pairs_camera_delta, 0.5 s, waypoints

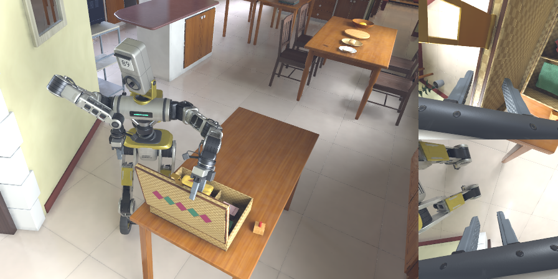R -455 78 1650, -8 80 60, -1 60 -80, 32. L -52 215 1255, -30 93 19, 39 -7 92, 52. Base. Camera 1287, 8 -80 -60

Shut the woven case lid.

L: position x=+6 y=-8 z=+6 | base forward=+0 left=+0 turn_left=+0.0
